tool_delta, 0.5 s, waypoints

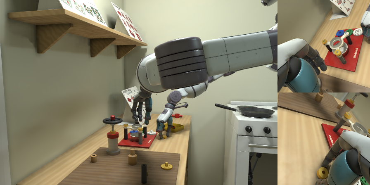R 158 436 1391, 0 100 -1, -75 0 -66, 20, tips 22 30 153, 23 87 155, 9 54 92. L 18 268 1113, 0 100 0, 52 0 -85, 49, tips 21 -23 153, 30 -93 155, 6 -93 154. Base. Camera 457, 0 12 99, 100 1 0

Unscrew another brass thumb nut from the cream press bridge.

R501500473500499505501t500500500i500500500m499500501 L500500500500500500501t500500500i500501500m500501500 B500500500
